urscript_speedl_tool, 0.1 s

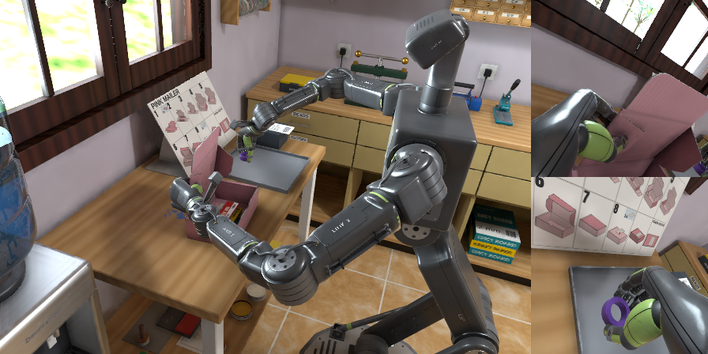R -35 731 1357, -1 100 1, -46 -1 89, 39, tips 15 19 125, 21 74 126, 4 73 126, -13 67 122, -28 69 109. L -169 650 1028, 16 32 93, 95 21 -24, 1, tips 13 -40 123, 18 -56 125, 4 -56 123, -13 -55 122, -27 -57 109. Base. Camera 1644, 3 52 86, 100 -5 0

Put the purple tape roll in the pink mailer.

speedl(in_tool([0.013, -0.153, -0.031, -0.03, 0.02, -0.60]), a=5) # right
rq_move(189) # right
set_thumb([0.000, 0.000, 0.000]) # right
set_index([0.000, 0.000, 0.000]) # right
set_middle([0.000, 0.000, 0.000]) # right
set_ring([0.000, 0.000, 0.000]) # right
set_little([0.000, 0.000, 0.000]) # right
speedl(in_tool([0.000, 0.000, 0.000, 0.00, 0.00, 0.00]), a=5) # left
rq_move(255) # left
set_thumb([0.000, 0.000, 0.000]) # left
set_index([0.000, 0.000, 0.000]) # left
set_middle([0.000, 0.000, 0.000]) # left
set_ring([0.000, 0.000, 0.000]) # left
set_little([0.000, 0.000, 0.000]) # left
set_base([0.000, 0.000, 0.00])
